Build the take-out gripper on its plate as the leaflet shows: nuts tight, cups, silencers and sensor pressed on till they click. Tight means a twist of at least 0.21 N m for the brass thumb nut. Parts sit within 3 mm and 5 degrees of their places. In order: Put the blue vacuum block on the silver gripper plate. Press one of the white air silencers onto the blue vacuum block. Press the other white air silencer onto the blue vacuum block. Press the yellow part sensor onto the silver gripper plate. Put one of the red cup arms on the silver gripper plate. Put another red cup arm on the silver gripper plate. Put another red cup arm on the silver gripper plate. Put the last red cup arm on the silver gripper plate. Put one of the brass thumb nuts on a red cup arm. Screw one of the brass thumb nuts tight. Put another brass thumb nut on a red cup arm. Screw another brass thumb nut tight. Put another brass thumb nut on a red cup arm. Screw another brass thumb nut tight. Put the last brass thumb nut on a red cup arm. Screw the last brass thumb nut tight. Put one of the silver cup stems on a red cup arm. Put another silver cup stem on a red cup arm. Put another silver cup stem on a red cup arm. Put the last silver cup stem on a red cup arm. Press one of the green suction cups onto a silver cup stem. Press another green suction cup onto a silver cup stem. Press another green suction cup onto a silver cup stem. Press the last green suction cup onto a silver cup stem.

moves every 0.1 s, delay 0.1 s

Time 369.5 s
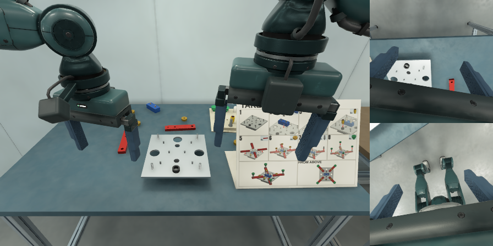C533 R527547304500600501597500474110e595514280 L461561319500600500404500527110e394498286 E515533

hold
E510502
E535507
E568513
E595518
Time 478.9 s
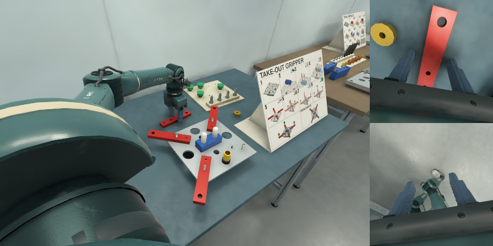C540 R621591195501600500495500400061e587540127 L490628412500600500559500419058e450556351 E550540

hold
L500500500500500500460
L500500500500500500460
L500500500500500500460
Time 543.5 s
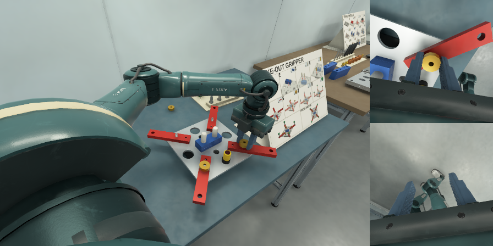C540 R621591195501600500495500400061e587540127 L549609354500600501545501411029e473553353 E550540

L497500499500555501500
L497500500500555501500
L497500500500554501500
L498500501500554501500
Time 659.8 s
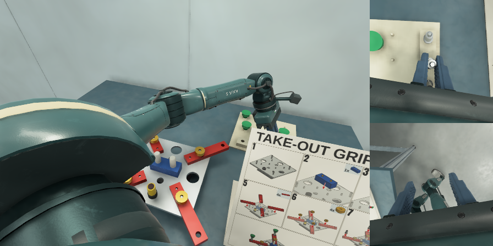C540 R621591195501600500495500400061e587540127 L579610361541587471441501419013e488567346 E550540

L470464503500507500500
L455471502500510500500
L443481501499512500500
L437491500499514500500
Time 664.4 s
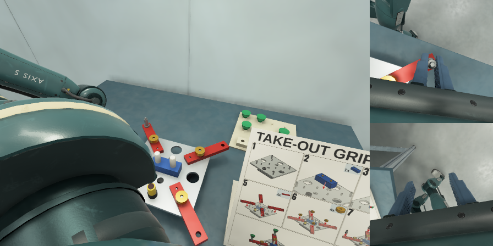C540 R621591195501600500495500400061e587540127 L439602310489586451403501522013e404502303 E550540

L500506500
L500506500
L500505500
L500505500
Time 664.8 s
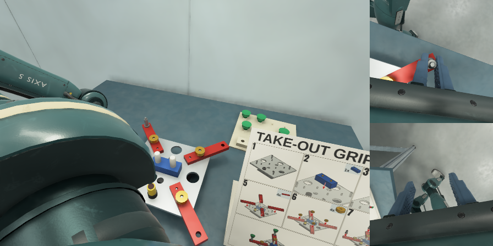C540 R621591195501600500495500400061e587540127 L439604310489586451403501522013e404503305 E550540

L500506500
L500506500
L500505500
L500505500
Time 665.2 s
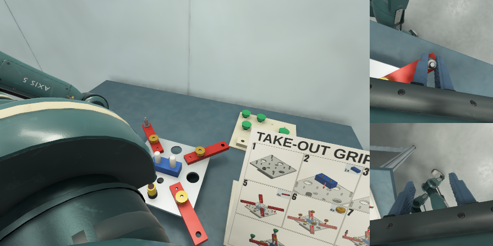C540 R621591195501600500495500400061e587540127 L439607310489586451403501522013e404505307 E550540

hold
L500500500
hold
hold
hold
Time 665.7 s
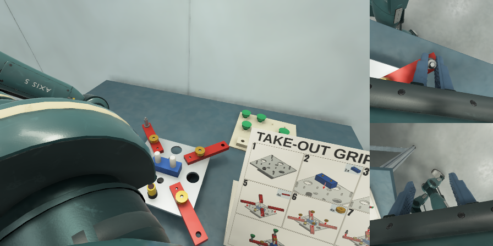C540 R621591195501600500495500400061e587540127 L439607310489586451403501522013e404505307 E550540

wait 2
L500500500500500500517
L500499500
L500493500
L500487500
L501480500
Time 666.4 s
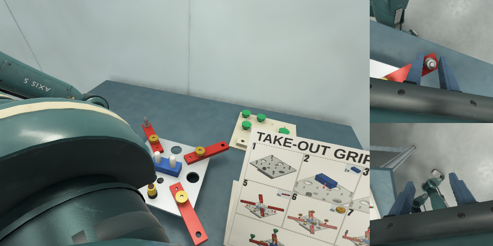C540 R621591195501600500495500400061e587540127 L439605310489586451403501522030e404503305 E550540

L502474500500500500504
L508472503500498499500
L517474507501497499500
L533482514503494500500
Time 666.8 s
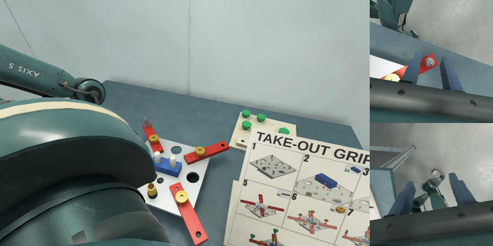C540 R621591195501600500495500400061e587540127 L441594311491587451402501520034e404499299 E550540

L548490521505492500500
L556499524506491499500
L559504525507490499500
L560507525507489499500
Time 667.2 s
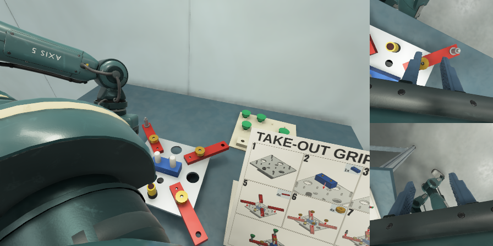C540 R621591195501600500495500400061e587540127 L462591320496591458400500509034e407508315 E550540

L560508525507489499500
L558508525507489499500
L557508526507489499500
L557507525507489500500
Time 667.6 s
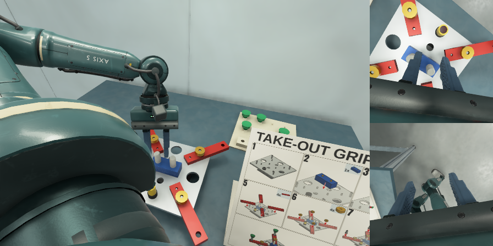C540 R621591195501600500495500400061e587540127 L488594331502595468400500493034e417531336 E550540

L556506524507490500500e546580530
L557506525507490500500e557567523
L558505527507490501500e563550518
L559506527507490502500e564529515
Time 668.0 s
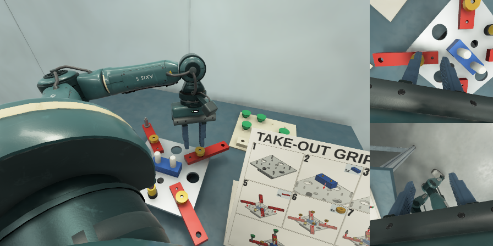C540 R621591195501600500495500400061e587540127 L512596342506597477402501478034e440560347 E550540

L561506526507490502500e562510513
L560506527507489502500e559499510
L557507528508489502500
L556508528508490502500
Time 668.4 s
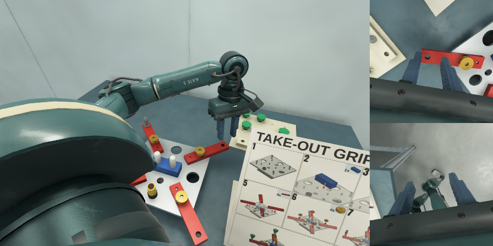C540 R621591195501600500495500400061e587540127 L538599354504599487407499463034e467563351 E550540

L557510526507490502500
L551512522506491502500
L542513518506493502500
L528514513505495501500
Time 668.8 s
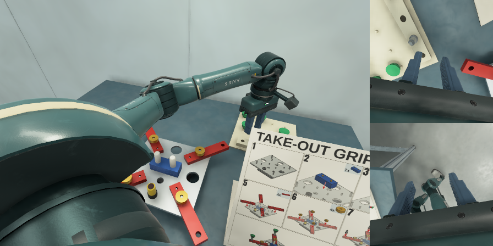C540 R621591195501600500495500400061e587540127 L561603365501600496413499450034e491561347 E550540

L516514507
L507510503502499500500
hold
hold
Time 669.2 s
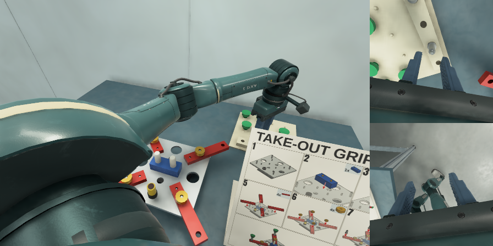C540 R621591195501600500496500400061e587540127 L567608367500600500415500447034e496561345 E550540

hold
L500507500
L499515499
L499522499
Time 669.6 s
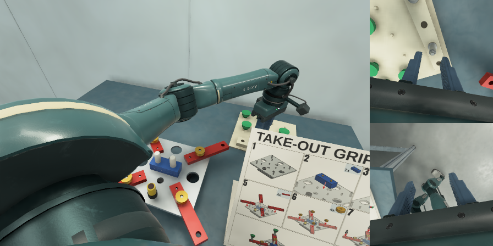C540 R621591195501600500495500400061e587540127 L567610367500600500415501447034e495562345 E550540

L499525499
L500521499
L500515499
L499507500
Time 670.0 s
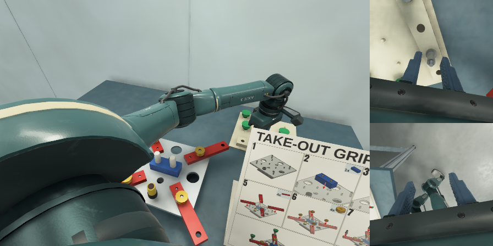C540 R621591195501600500495500400061e587540127 L567619367500600500415500447034e495566344 E550540

L499502500
L500500500
L500500500500500500466
L500500500
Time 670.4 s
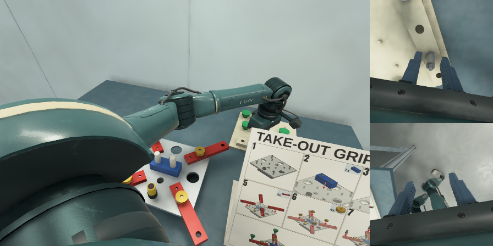C540 R621591195501600500495500400061e587540127 L566620367500600500415500447033e495566344 E550540

hold
hold
hold
hold
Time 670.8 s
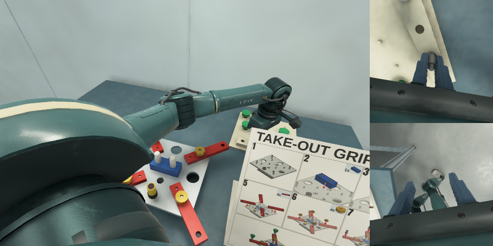C540 R621591195501600500495500400061e587540127 L566620367500600500415501447013e495566344 E550540

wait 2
L500496500
L501492500
L501487500
L499483500
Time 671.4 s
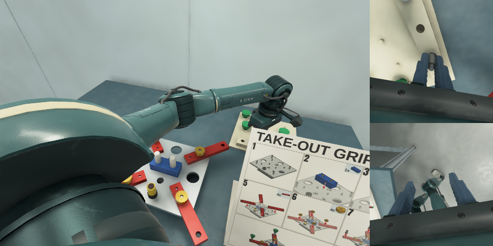C540 R621591195501600500495500400061e587540127 L567617367501600500415501447013e495565344 E550540

L492482499
L484483496499500500500
L472483492
L462481488e461504509
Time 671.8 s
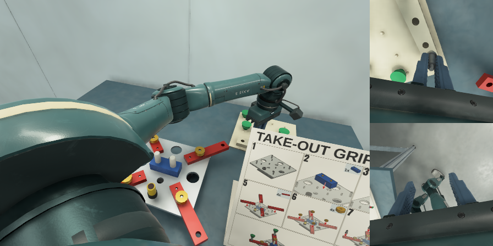C540 R621591195501600500495500400061e587540127 L559609365501600500415501447013e487563348 E550540

L455479486e455502508
L452479486e452494508
L456482488e456490506
L462486490e462486504
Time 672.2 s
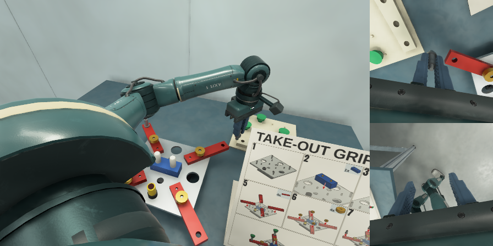C540 R621591195501600500495500400061e587540127 L540600359501600500415501447013e466562351 E550540

L472491492e471487502
L482495495
L491501498
L497507500
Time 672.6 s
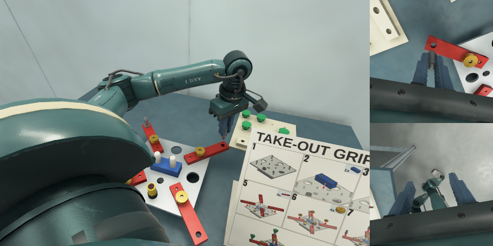C540 R621591195501600500495500400061e587540127 L531598357501600500415500447013e457558351 E550540

L500508500
L500505500
hold
hold
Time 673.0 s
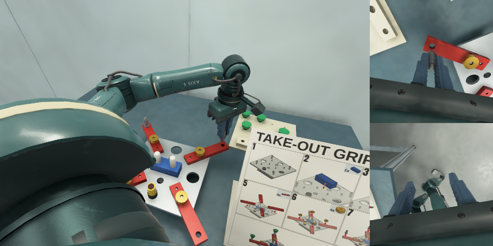C540 R621591195501600500495500400061e587540127 L530601357501600499415500447013e457559351 E550540

hold
L501501499
L502502497
L502503496
L502503497
L501504498
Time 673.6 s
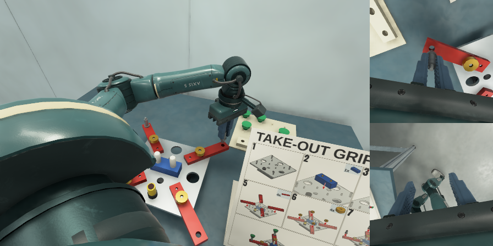C540 R621591195501600500495500400061e587540127 L531602356500600499415500447013e457560351 E550540

L500505499
L500505500
L500504500
L501504500
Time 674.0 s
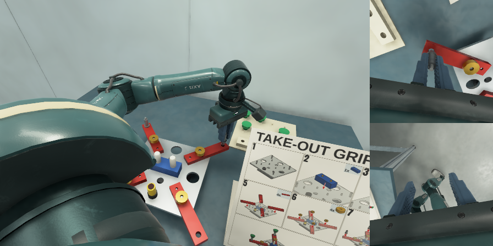C540 R621591195501600500495500400061e587540127 L531604355500600499415500447013e457560351 E550540

L501505500
L500505500
L500505501
L500505501
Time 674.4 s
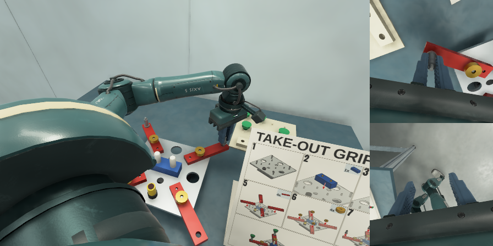C540 R621591195501600500495500400061e587540127 L532606355501600499415500447013e457561351 E550540

L499505500
L499504500
L500504500
L500504501
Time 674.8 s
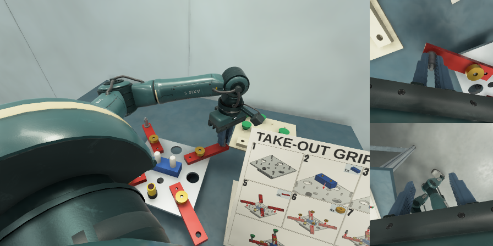C540 R621591195501600500495500400061e587540127 L531608355501600499415500447013e457562350 E550540

hold
L500500500
hold
hold
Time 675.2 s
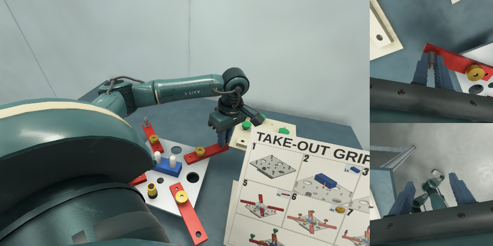C540 R621591195501600500495500400061e587540127 L531608355500600499415500447013e457562350 E550540

hold
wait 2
L500500501500501500517
hold
L500495500
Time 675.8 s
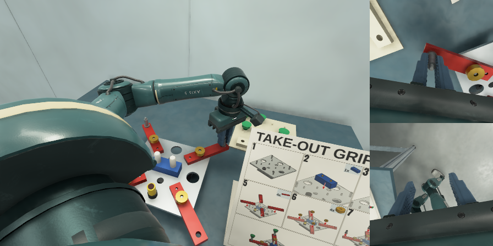C540 R621591195501600500495500400061e587540127 L531608355500600499415500448022e457562350 E550540

L500489499
L500482500
L502477501500499500504
L510479500499497499500
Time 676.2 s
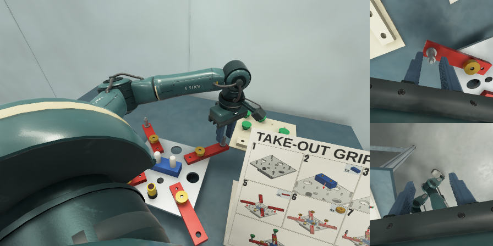C540 R621591195501600500495500400061e587540127 L532601356501600500415500447034e458559351 E550540

L520486500497495498500
L536494500494491496500
L548502500492488494500
L557509501491486492500
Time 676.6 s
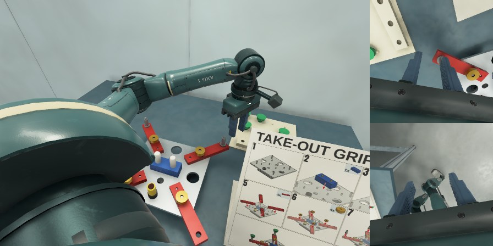C540 R621591195501600500495500400061e587540127 L546597355507599492423500437034e470561351 E550540

L562514501491484491500
L564516501492484490500
L562515501493485490500
L556513501494486490500
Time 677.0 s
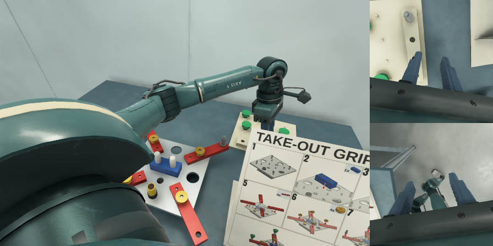C540 R621591195501600500495500400061e587540127 L574604356523596482440500420034e490564346 E550540

L547511501496488491500
L535508501498491493500
L523506501499493495500
L512503501
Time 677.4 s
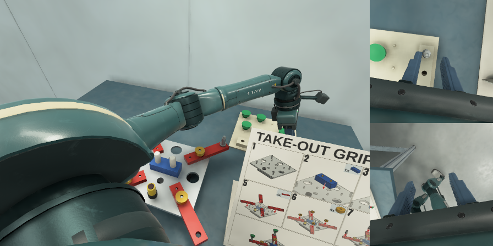C540 R621591195501600500495500400061e587540127 L590607356535592481452501412034e500565342 E550540

L504501501500499499500
hold
hold
L499507500
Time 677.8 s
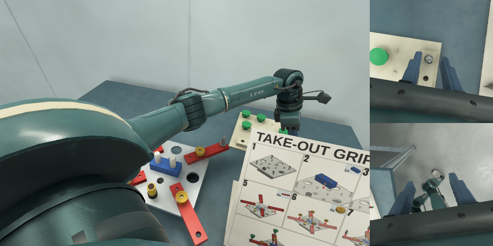C540 R621591195501600500495500400061e587540127 L591607356536591481453501412034e501565341 E550540

L499515500
L500522501
L501524500
L500521499
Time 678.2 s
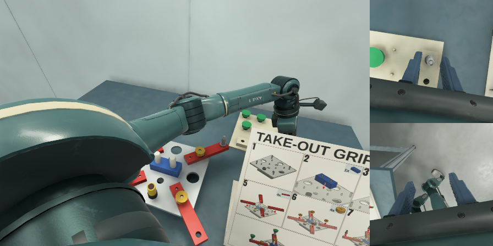C540 R621591195501600500495500400061e587540127 L591616356536591481452501412034e501568340 E550540

L499515500
L499508501
hold
hold
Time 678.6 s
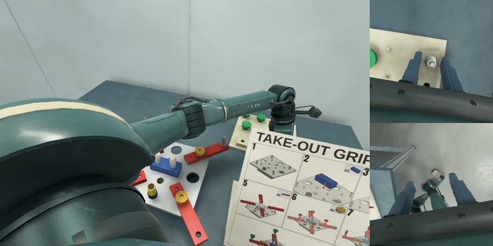C540 R621591195501600500495500400061e587540127 L591620356536591481453501412034e501570339 E550540

L500499500500500500466
hold
L500500500
hold
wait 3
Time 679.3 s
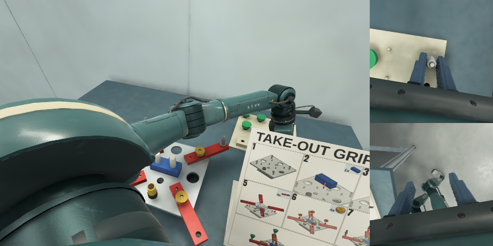C540 R621591195501600500495500400061e587540127 L591620356536591481453501412013e501570339 E550540

hold
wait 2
L500496500
L500492499
L501487500
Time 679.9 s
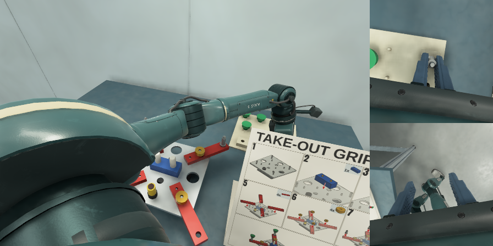C540 R621591195501600500495500400061e587540127 L591618356536591482453501412013e501569340 E550540

L500483500
L499478500
L499471499
L500460499
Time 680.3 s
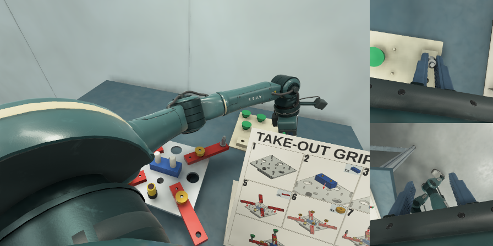C540 R621591195501600500495500400061e587540127 L591609356536591482453501412013e500566341 E550540

L501449500
L500442501
L499439500e508474503
L499437499
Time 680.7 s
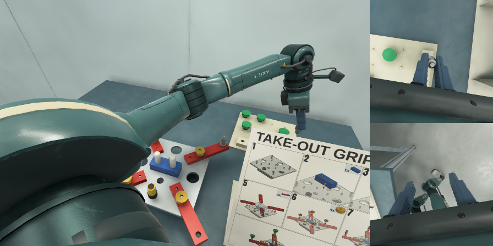C540 R621591195501600500495500400061e587540127 L591584356536591482453501412013e502555344 E550540

L498438497499502500500
L491441491499509500500
L482448482500518500500
L470461472500529500500e488479508
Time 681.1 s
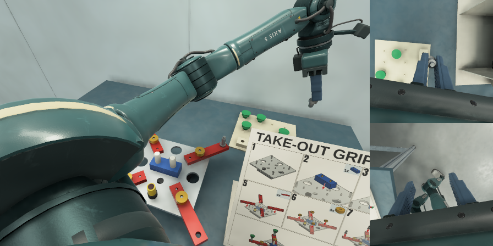C540 R621591195501600500495500400061e587540127 L586558352533591476441501419013e504542345 E550540

Re500501500 L460474462500538500500e477480512
L453486458500544500500e471480513
L452494458500546501500e471480510
L450499457499546501500e472478508
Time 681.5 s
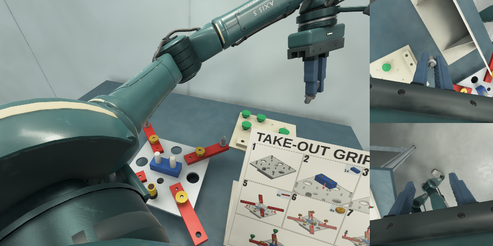C540 R621591195501600500495500400061e587540127 L567550334514592463405502470013e493533350 E550540

L449500456499546501500e473474505
L449500457499546501500e477473502
L449501458499546501500e484475499
L450501459499546501500e488476497
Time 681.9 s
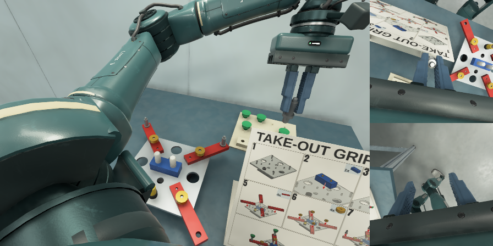C540 R621591195501600500495500400061e587540127 L544550316486592463408501538013e482522351 E550540

L451501460499546501500e492478496
L450501460499547501500e495482496
L451503462499546501500e499481494
L455513464499543501500e505487494
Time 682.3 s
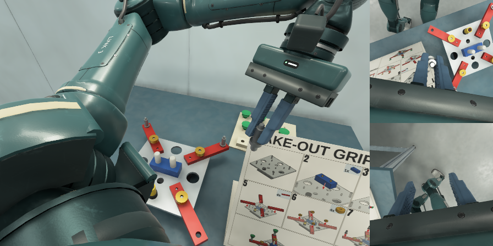C540 R621591195501600500495500400061e587540127 L522551299464592481455501589013e480513349 E550540

L462525468499538501500e513499497
L474539477499527501500e516511501
L485550487499515500500e515521503
L493558493499506500500e513528505
